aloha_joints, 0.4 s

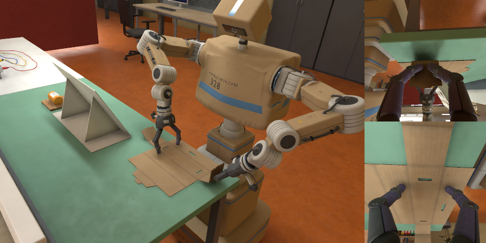R joints 111 4 -116 90 -53 17 1, 404 -34 18, 0 21 -98, -100 2 0, 85, tips 0 -51 146, 0 51 146. L joints 109 57 -119 98 -43 35 -40, 410 249 49, -1 -64 -77, 100 -2 0, 9, tips 0 13 146, 0 -13 147. Torso joints 380. Base. Camera 1053 690 695, -61 -62 -49, -73 68 6
[1.908, 0.986, -2.081, 1.704, -0.758, 0.616, -0.698, 0.07, 0.000, 0.013, 0.146, 0.000, -0.013, 0.147, 1.929, 0.069, -2.018, 1.570, -0.925, 0.301, 0.009, 0.68, 0.000, -0.051, 0.146, 0.000, 0.051, 0.146, 0.380, 0.000, 0.000, 0.000]

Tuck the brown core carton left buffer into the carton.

[2.035, 0.789, -2.028, 1.834, -0.854, 0.473, -0.408, 0.08, 0.000, 0.014, 0.146, 0.000, -0.013, 0.147, 1.908, 0.062, -2.028, 1.567, -0.913, 0.278, 0.009, 0.65, 0.000, -0.051, 0.146, 0.000, 0.047, 0.149, 0.379, 0.000, 0.000, 0.000]
